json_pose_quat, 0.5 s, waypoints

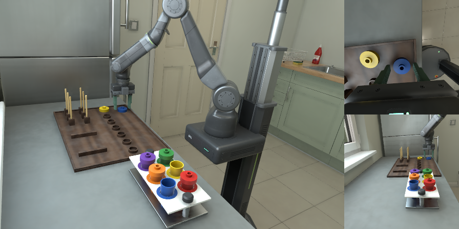R 410 -359 32, 0 0 -100, -100 2 0, 62. Base. Camera 836 800 523, -49 -78 -39, -86 50 9
{"arm": {"position": [0.410, -0.359, 0.032], "rotation": [0.000, -0.700, 0.715, 0.001], "gripper": 0.062}, "base": [0.000, 0.000, 0.000]}

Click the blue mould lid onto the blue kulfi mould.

{"arm": {"position": [0.409, -0.360, 0.021], "rotation": [-0.001, -0.700, 0.715, 0.001], "gripper": 0.022}}
